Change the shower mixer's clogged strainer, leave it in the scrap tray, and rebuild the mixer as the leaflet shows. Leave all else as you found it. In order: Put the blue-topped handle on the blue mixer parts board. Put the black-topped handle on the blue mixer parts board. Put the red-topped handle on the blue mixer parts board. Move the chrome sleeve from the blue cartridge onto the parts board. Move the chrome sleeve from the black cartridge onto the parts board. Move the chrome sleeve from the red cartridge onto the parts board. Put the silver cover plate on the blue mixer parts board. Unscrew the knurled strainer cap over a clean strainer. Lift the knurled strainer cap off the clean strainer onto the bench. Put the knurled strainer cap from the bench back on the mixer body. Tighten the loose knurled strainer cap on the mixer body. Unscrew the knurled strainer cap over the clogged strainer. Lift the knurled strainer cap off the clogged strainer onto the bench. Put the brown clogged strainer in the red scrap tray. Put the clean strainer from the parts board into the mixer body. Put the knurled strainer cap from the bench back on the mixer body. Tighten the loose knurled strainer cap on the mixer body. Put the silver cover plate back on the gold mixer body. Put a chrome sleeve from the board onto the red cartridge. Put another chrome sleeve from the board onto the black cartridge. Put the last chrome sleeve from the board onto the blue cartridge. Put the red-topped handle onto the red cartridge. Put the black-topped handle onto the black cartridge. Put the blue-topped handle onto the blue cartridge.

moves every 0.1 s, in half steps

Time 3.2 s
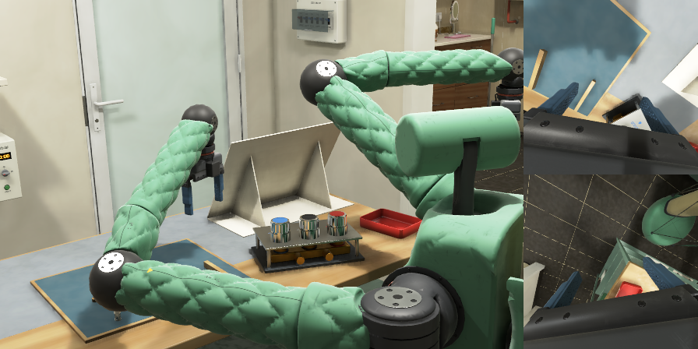C517 R660632709500600501481500402110e541580684 L462657672500600498555502583110e432652561

R453470534501472502500
R450468533500470500500
R444466533502468499500
R440466533502468499500e460502448
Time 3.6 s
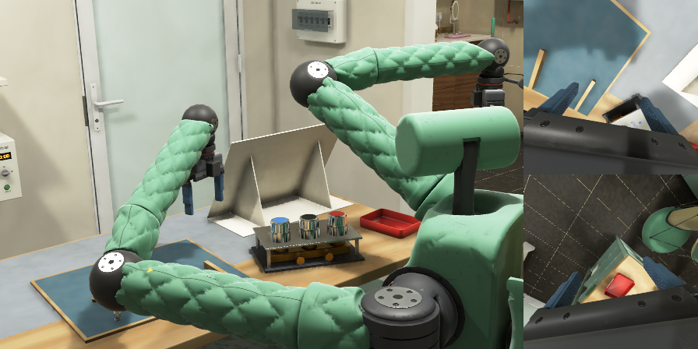C517 R649626716500600501503501400110e534579675 L462657672500600498555502583110e432652561

R440468533500468500500
R437468536498466501500
R437468533500468500500
R436466534500466500500
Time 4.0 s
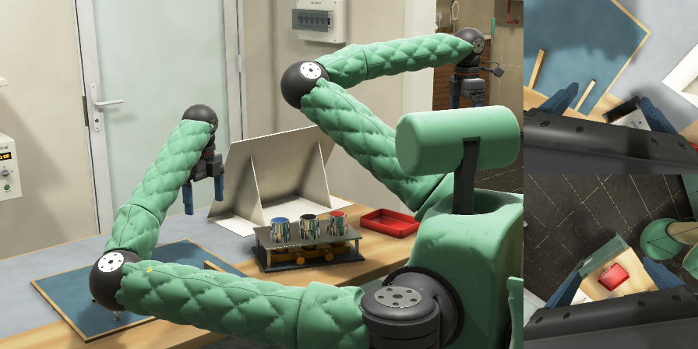C517 R636620724500600500527500404110e529578666 L462657672500600498555502583110e432652561

R432466532500466500500e475502454
R429468532498464501500
R429472532498464501500
R427476533498464501500
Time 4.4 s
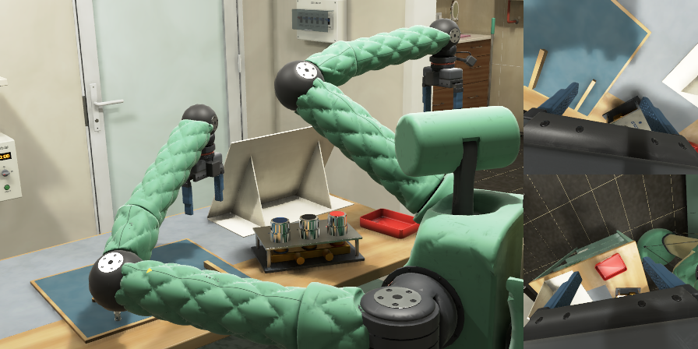C517 R621615731500600498551498414110e525576657 L462657671500600498555502583110e432652561

R423478534500464500500
R422478532500464500500e480506465
R420474531498464501500
R424474528497464500500
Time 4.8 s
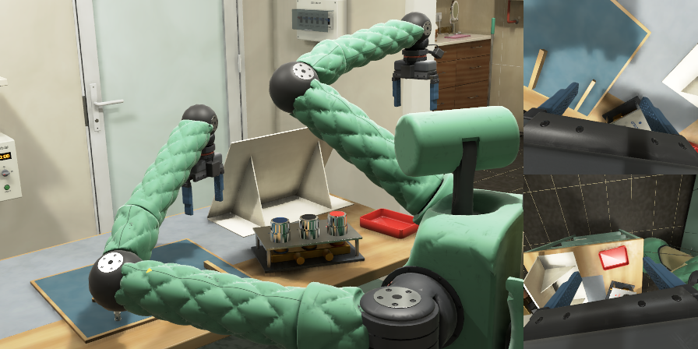C517 R604610738501600497572497430110e522576649 L462657671500600498555502583110e432652561

R424476528497464500500
R418480528496462501500e490506480
R417484526496462501500
R418486528496462501500
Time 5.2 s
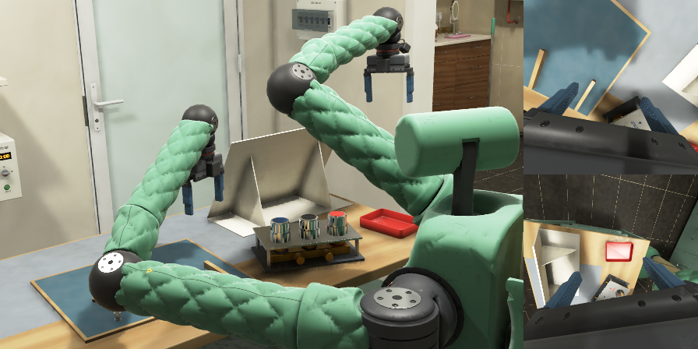C517 R587607744503600494588494453110e521576645 L462657672500600498555502583110e432652561

R419486526496464501500
R419486526496464501500e493506498
R421488525494464499500
R424488523493466500500
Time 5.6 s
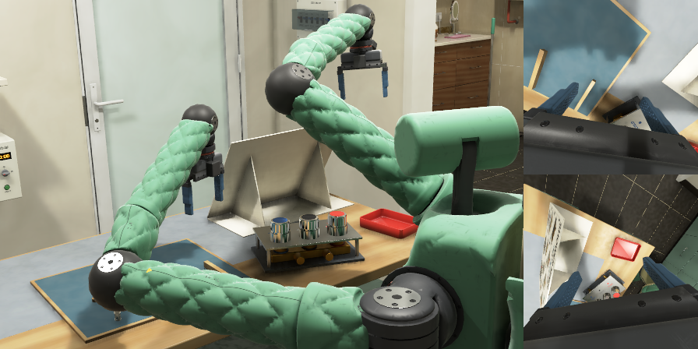C517 R571605750506599490597492477110e520576643 L462657671500600498555502583110e432652561

R424492523493466500500
R423492524493466500500e503502510
R426492522493466500500e516480505
R427492520491466502500e534460504
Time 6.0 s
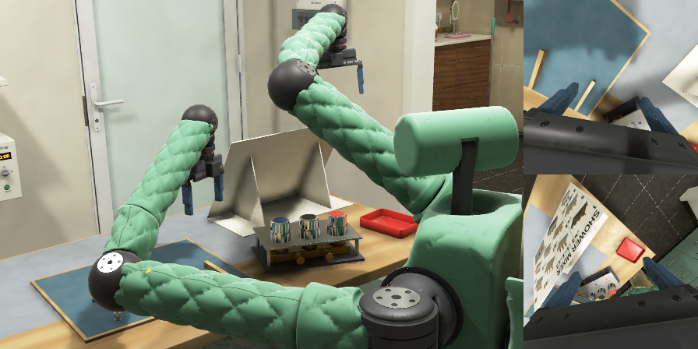C517 R555604756509599486600491503110e522574643 L462657672500600498555502583110e432652561

R431494518491468502500e542454508
R431496518492468503500e543458517
R432496520491468502500e529480528
R433498518491470502500e524490537
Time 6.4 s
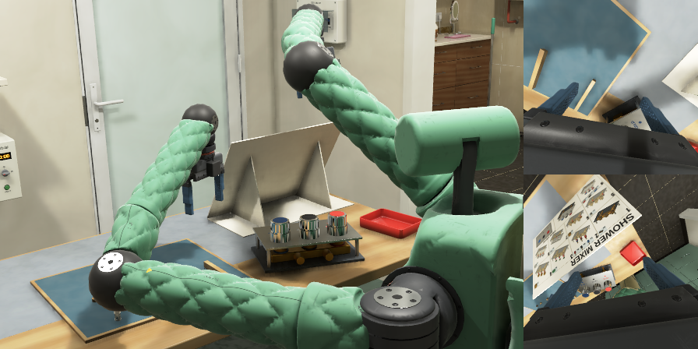C517 R541604760512597481596493526110e531564644 L462657671500600498555502583110e432652561

R436504519491472502500e526494543
R441502515491472502500
R444502513490472503500
R446504511490474503500
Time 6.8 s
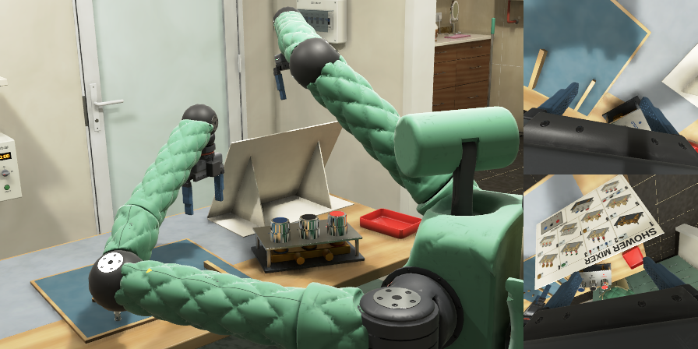C517 R528605764516596477589496546110e535563650 L462657671500600498555502583110e432652561

R446506511488476501500e499526554
R450506511490478500500
R453504508491478502500
R458506507490480503500
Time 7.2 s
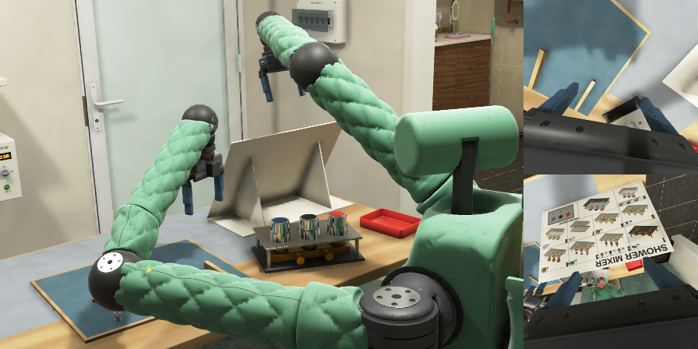C517 R518607767519594473580501560110e535566657 L462657672500600498555502583110e432652561

R462504506490482503500
R465504507491482502500
R468502504491484502500
R476502501493490500500
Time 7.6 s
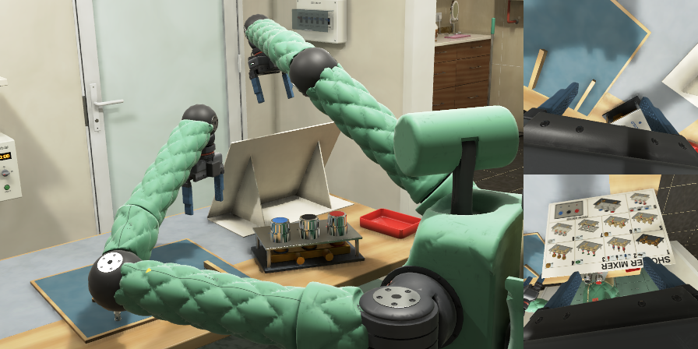C517 R511608769522592469572506569110e535570664 L462657672500600498555502583110e432652561

hold
R500496497500498500500
hold
R502496496
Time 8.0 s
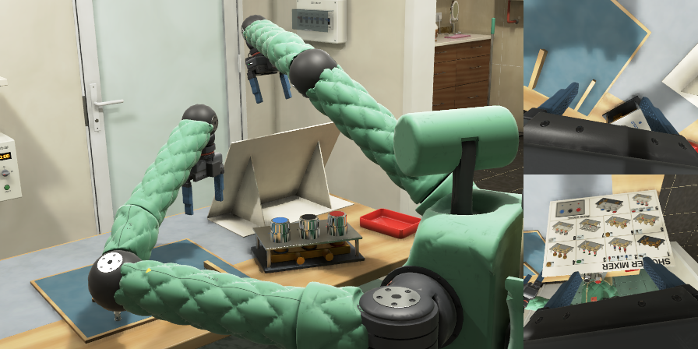C517 R510608769523592468571506570110e535571666 L462657671500600498555502583110e432652561

R507498492501500502500
R517498487
R530496480502498503500
R539494472504496505500e501488479
